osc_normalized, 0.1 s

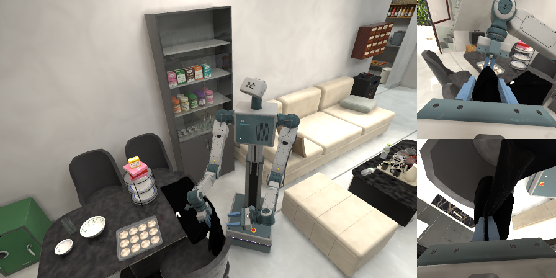R 746 -171 1073, 10 39 -91, -98 -11 -16, 6. L 732 -60 1130, 14 -96 -24, -99 -14 0, 50. Camera 1448 114 2162, -79 -28 -55, -28 96 -8

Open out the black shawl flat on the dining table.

[0.000, 0.000, 0.000, 0.000, 0.000, 0.000, 0.87, -0.015, -0.031, -0.035, -0.013, 0.000, 0.014, -0.08]
